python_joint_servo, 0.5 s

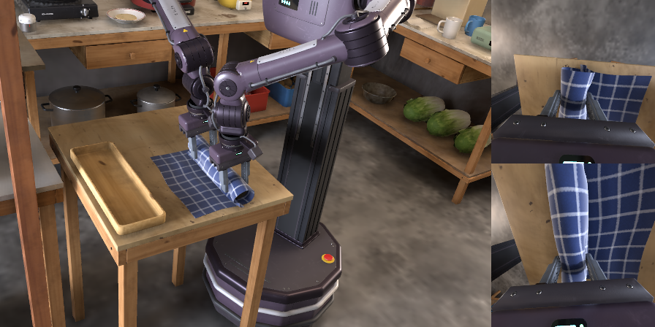R joints 76 24 -104 91 -70 -5 87, 404 -61 32, -15 6 -99, 93 -34 -16, 47. L joints 85 16 -117 79 -68 6 44, 460 95 33, -15 6 -99, 93 -34 -16, 47. Torso joints 765. Camera 1340 706 774, -70 -47 -54, -61 78 12
right.servo_j([1.322, 0.411, -1.819, 1.590, -1.229, -0.081, 1.517])
right.gripper.move(0.047)
left.servo_j([1.483, 0.283, -2.035, 1.380, -1.190, 0.107, 0.761])
left.gripper.move(0.047)
torso.move(0.765)

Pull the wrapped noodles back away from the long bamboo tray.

right.servo_j([1.310, 0.399, -1.825, 1.525, -1.229, 0.114, 1.473])
right.gripper.move(0.044)
left.servo_j([1.480, 0.181, -2.098, 1.249, -1.287, 0.304, 0.707])
left.gripper.move(0.044)
torso.move(0.766)
